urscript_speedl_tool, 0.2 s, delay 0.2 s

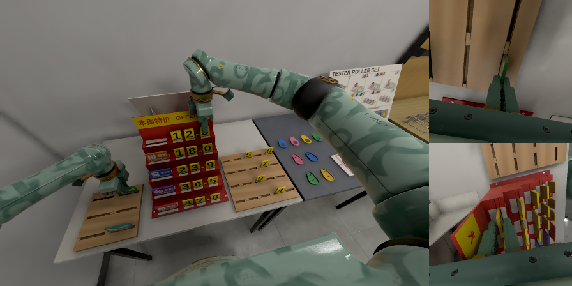R -38 357 406, 0 100 0, 22 0 -97, 13. L -360 551 254, 0 100 0, -21 0 98, 4. Base. Camera 592, 0 74 68, 100 0 0

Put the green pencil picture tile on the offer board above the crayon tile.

speedl(in_tool([-0.003, 0.002, -0.040, 0.00, 0.00, 0.00]), a=5) # right
rq_move(225) # right
speedl(in_tool([0.001, 0.003, -0.076, 0.00, 0.00, 0.00]), a=5) # left
rq_move(255) # left
set_base([0.000, 0.000, 0.00])
